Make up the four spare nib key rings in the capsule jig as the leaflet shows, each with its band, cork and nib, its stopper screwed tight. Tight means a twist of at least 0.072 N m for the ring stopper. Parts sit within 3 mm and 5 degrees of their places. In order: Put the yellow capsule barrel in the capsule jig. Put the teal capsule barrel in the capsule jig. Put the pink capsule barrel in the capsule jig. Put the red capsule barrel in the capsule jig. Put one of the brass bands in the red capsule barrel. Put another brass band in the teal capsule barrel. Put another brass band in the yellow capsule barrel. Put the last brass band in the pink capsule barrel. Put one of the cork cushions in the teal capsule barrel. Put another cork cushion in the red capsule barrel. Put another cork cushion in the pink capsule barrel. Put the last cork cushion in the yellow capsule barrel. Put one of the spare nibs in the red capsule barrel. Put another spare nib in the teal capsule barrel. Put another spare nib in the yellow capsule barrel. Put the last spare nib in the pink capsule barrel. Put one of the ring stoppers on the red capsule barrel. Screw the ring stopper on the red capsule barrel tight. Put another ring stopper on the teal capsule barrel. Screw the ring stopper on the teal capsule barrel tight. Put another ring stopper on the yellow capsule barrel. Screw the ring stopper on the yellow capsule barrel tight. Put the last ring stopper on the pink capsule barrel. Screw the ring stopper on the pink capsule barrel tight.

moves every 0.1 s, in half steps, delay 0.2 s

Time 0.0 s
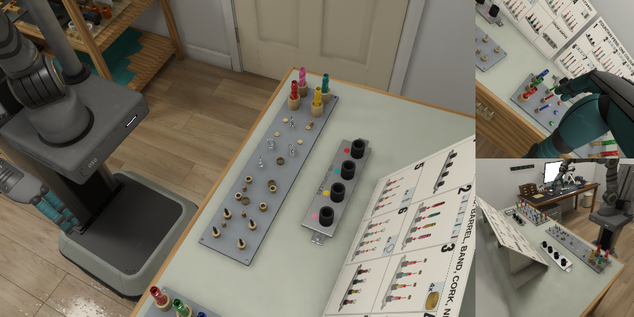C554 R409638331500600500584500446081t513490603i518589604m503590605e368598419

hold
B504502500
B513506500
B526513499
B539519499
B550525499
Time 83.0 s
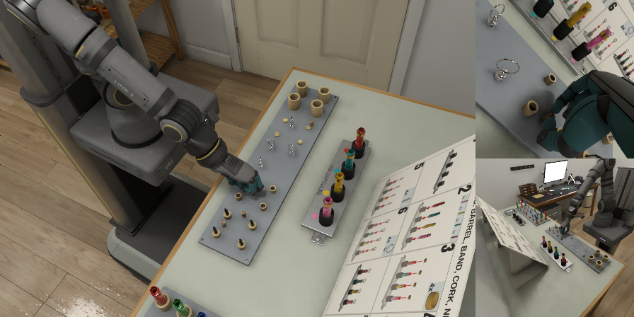C554 R481694368500600500587500450002t515529590i515549592m505537563e403599411

Rt500501499i500498499m500500499
Rt500503498i500498498m500500497
hold
Rt500504499i500497499m500500497
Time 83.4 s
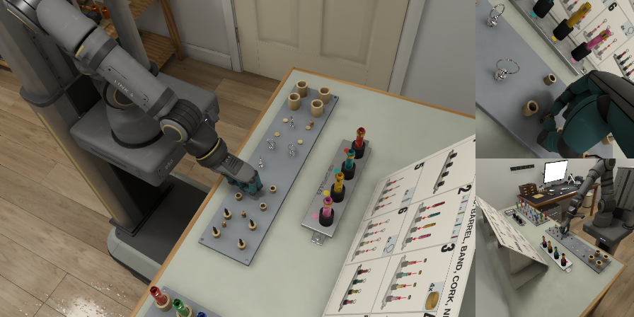C554 R481693368500600500587500450002t515528590i516546592m505537562e403599411

R500498500m500500497
R502490499
R503478501t501504499i501496498m500500497
R506458499
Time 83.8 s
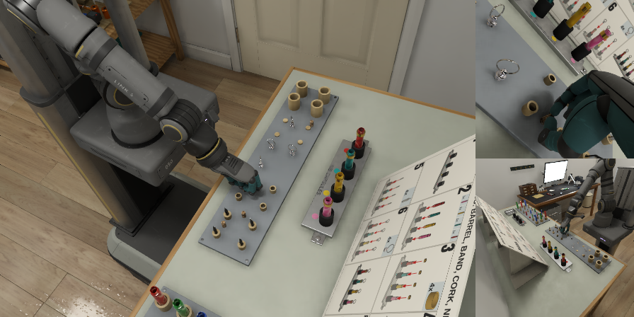C554 R481693368500600500587500450000t515529590i516546592m505537559e403599411

R516440501m500500497
R543426501
R572420504
R601426505
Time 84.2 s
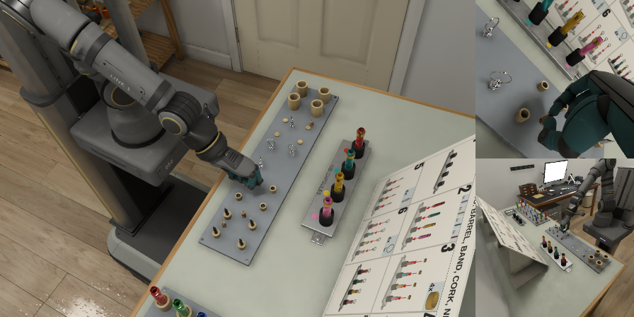C554 R482687368500600500587500450000t515529590i516546592m506537556e400599412

R611436507
R601454505e594488527
R581468506e577494524
R563476504e551502504
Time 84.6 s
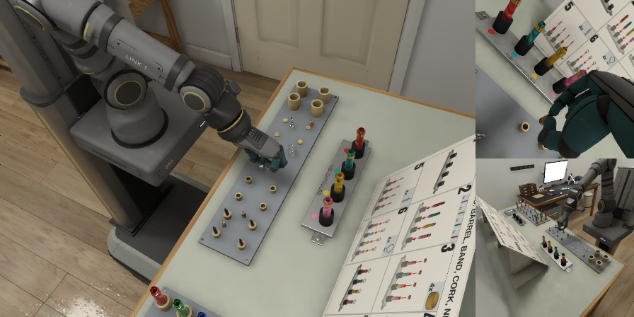C554 R497675369499600500587501450000t515529590i516546592m506537554e408598413

R558480504e529508474
R568482506e528516448
R593482507e546524432
R612486509e567534428
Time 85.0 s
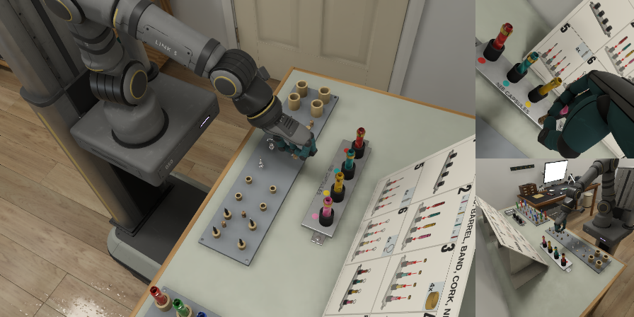C554 R509669370500600500587501450000t515529590i516545592m506537554e419598414

R617494511
R602506512
R572516509
R541518506
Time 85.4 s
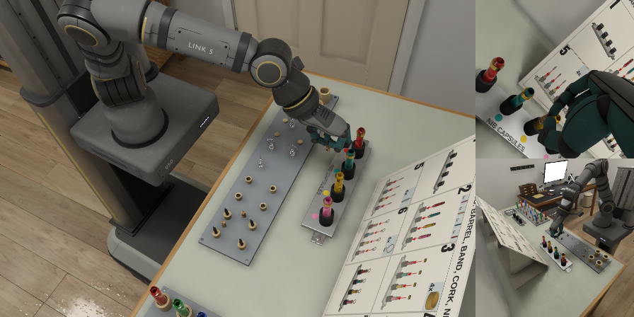C554 R526667371499600501587501450000t515529591i516545592m506537554e429603402

R517512503
hold
hold
hold
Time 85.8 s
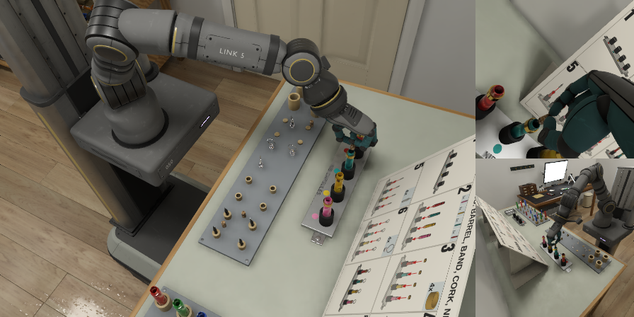C554 R536669373499600500587501450000t515529591i516545592m506537554e437607398

hold
R497502499
R495506498
R495508498
R495508498
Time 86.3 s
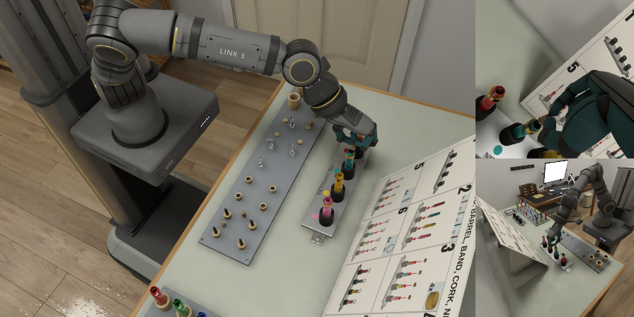C554 R536670373500600500587500450000t515529591i516545592m506537554e437607398

R497508499
R497508499
R500508500
R502510499
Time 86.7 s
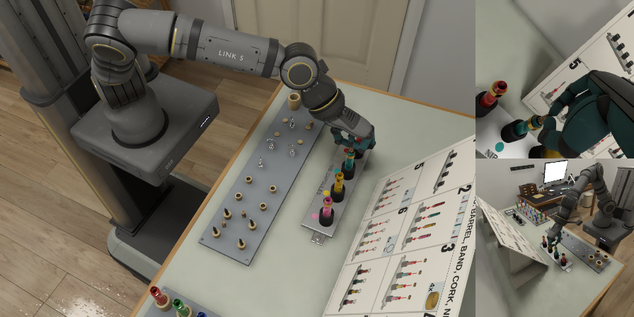C554 R535671372500600500587500450000t515529591i516545592m506537554e436607398

R502508499
hold
R499502498
hold
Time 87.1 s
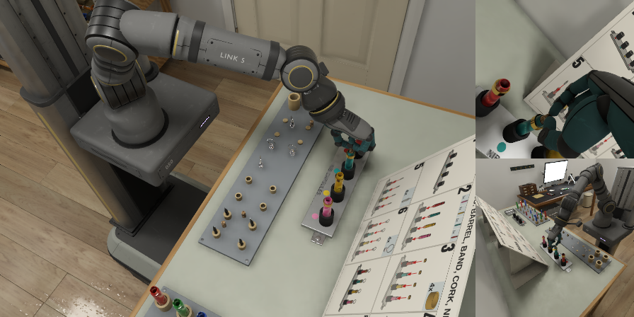C554 R536673373500600500587500451000t515529591i516545592m506537554e437607398

Rt501505498i500497499
Rt501504498
Rt500502499i500499499
Rt500499500i501500499
Rt500498500i501501499
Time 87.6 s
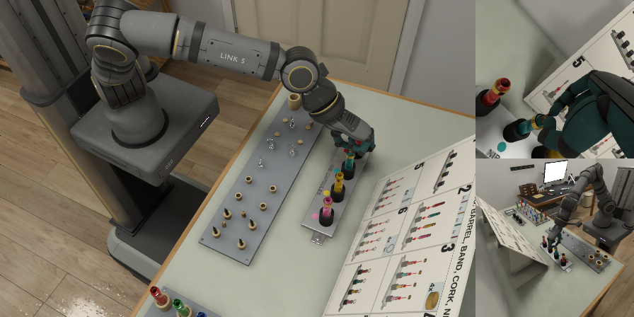C554 R536673372500600500587500451000t515530591i516546592m506537554e437607398

Rt500497500i500502500
Rt500496500i499506500m500500501
R499494498t499493501i498509500m500500504
R501486502t499496500m500500505
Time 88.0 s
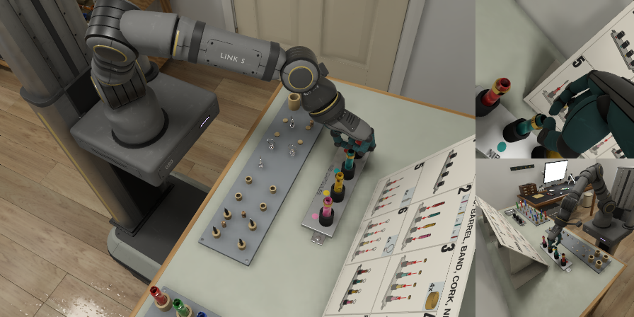C554 R536673372500600500587500450001t515528591i516546591m506537554e437607398

R499476507m500500505
R492478529m500500504
R479486553m500500503
R466502584
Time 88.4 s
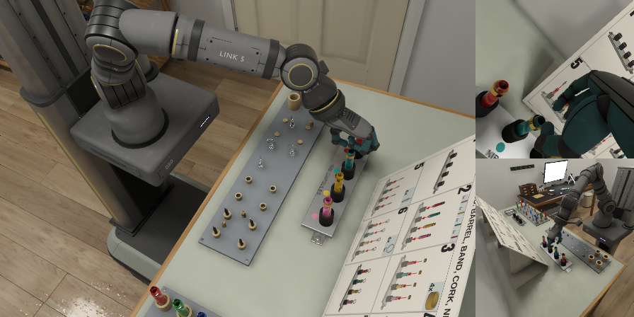C554 R536671373500600500587500450010t514523591i515555591m506537559e436607398

R457514606
R453528620
R453538620
R457548606
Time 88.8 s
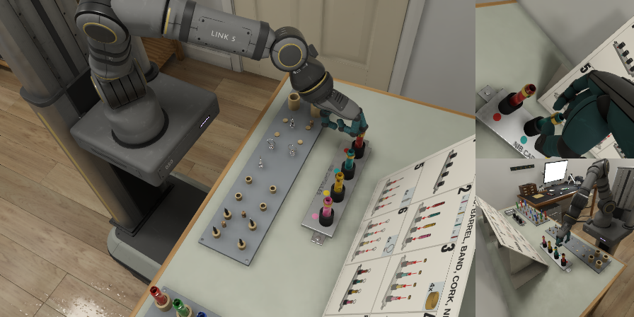C554 R531671385500600500587500450010t514523591i514555591m506537562e432602407

R462558590
R472558561
R483552533
R492534511
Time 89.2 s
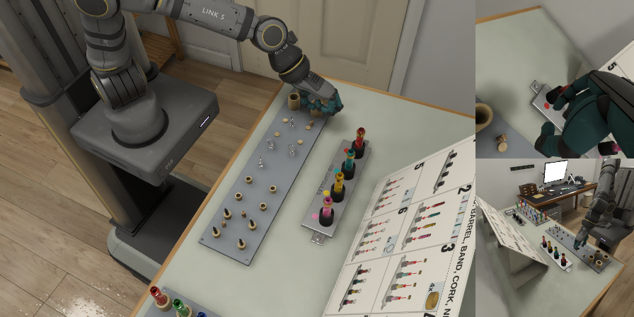C554 R524678405500600500587500450011t514523591i514555591m506537562e428598418

hold
hold
hold
R501516497
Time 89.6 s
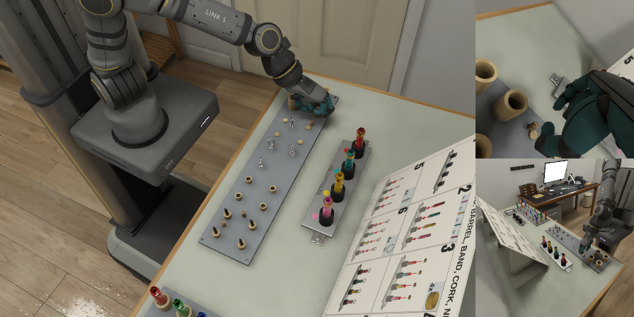C554 R521686409500600500587500450011t514523591i514555591m506537562e429598419

R500532496
R498546496
R498544496
R499530498
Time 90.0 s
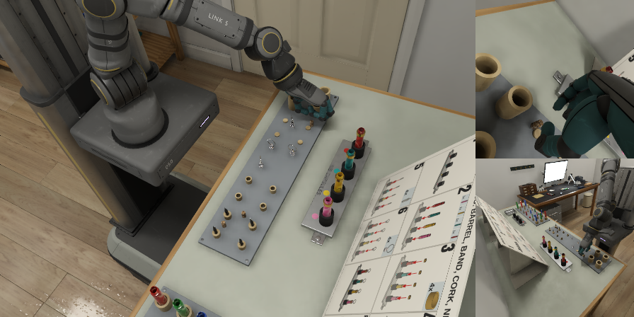C554 R521689409500600500587500450011t514523591i514555591m506537562e431599418

hold
hold
Rt500503500i500497500
Rt501505500i501495500
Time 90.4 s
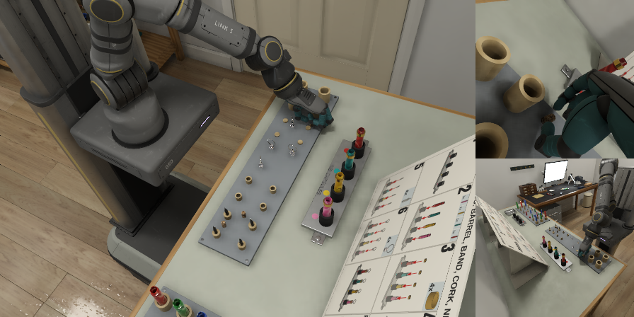C554 R521694409500600500587500450011t514523591i514555591m506537562e434600416

hold
Rt500503500i500495500
Ri500495500
Rt500501500
Rt500502500i501495500
